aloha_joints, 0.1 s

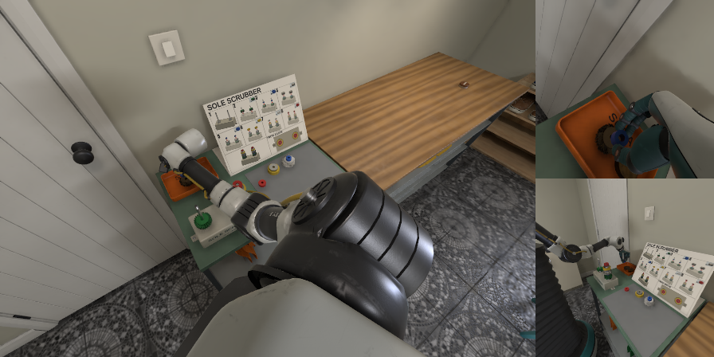R joints 28 14 70 14 -61 -4, 591 -343 93, 0 -1 -100, 100 -2 0, 17, tips 15 32 124, 24 64 125, 6 63 124, -10 40 60, -21 39 54. Torso joints 455. Base. Head -57 52. Camera 33 -67 750, 33 -51 -79, -84 -54 0
[0.485, 0.237, 1.224, 0.245, -1.068, -0.071, 0.17, 0.015, 0.032, 0.124, 0.024, 0.064, 0.125, 0.006, 0.063, 0.124, -0.010, 0.040, 0.060, -0.021, 0.039, 0.054, 0.455, 0.000, 0.000, 0.000, -0.998, 0.911]

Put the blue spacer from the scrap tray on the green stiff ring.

[0.377, 0.280, 1.519, 0.351, -1.259, -0.123, 0.02, 0.016, 0.039, 0.122, 0.023, 0.060, 0.124, 0.006, 0.061, 0.124, -0.010, 0.040, 0.058, -0.021, 0.040, 0.053, 0.455, 0.000, 0.000, 0.000, -0.995, 0.911]
